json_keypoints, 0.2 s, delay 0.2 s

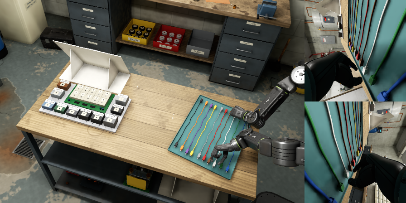R 563 -182 36, 0 -71 -71, 100 0 0, 11, tips 12 23 105, 13 56 106, 5 37 62, -8 34 55, -18 33 50. L 566 172 38, 0 71 -71, -100 1 0, 11, tips 12 -22 104, 13 -56 105, 5 -36 62, -8 -34 55, -18 -33 50. Base. Camera 574 941 1214, 29 -61 -74, -88 -47 5
{"right": {"points": [563.1, -97.2, 121.0, 547.8, -182.2, 36.2, 578.9, -182.2, 36.3], "thumb": [12.2, 22.6, 104.8], "index": [12.8, 56.1, 105.6], "middle": [5.3, 36.6, 62.1], "ring": [-8.4, 33.8, 55.5], "little": [-18.1, 33.0, 50.2]}, "left": {"points": [565.4, 87.2, 123.0, 550.1, 172.1, 38.2, 581.5, 171.9, 38.1], "thumb": [12.4, -22.4, 104.0], "index": [13.0, -56.3, 105.2], "middle": [5.3, -36.4, 62.2], "ring": [-8.2, -33.8, 55.4], "little": [-17.7, -32.7, 50.0]}, "base": [0.0, 0.0, 0.000]}

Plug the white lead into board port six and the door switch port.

{"right": {"points": [564.0, -102.7, 110.6, 548.7, -187.6, 25.8, 580.1, -187.6, 25.9], "thumb": [12.3, 22.5, 104.9], "index": [12.3, 56.4, 105.7], "middle": [5.2, 36.4, 61.3], "little": [-17.8, 33.0, 50.3]}, "left": {"points": [568.2, 83.3, 111.6, 553.2, 168.2, 26.7, 584.2, 167.8, 26.5], "index": [12.8, -56.6, 105.2], "middle": [4.7, -36.3, 62.3], "ring": [-8.3, -33.2, 55.4], "little": [-18.2, -32.5, 49.4]}}
